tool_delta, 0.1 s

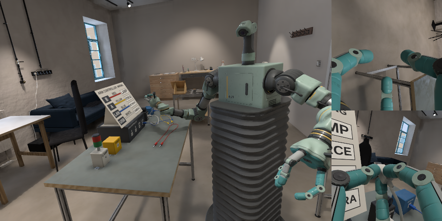R -173 292 1517, -56 -29 78, 73 28 63, 12, tips 0 -19 146, 10 -3 144, -12 -3 145. L 296 357 430, -72 62 -31, -57 -79 -25, 46, tips 0 31 147, 26 -15 146, -27 -15 146. Base. Camera 546, -2 27 96, 100 9 0

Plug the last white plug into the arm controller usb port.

R444492444498485486507t500505498i472494480m526495483 L500500500t500500500i499500500m500500500 B500500500
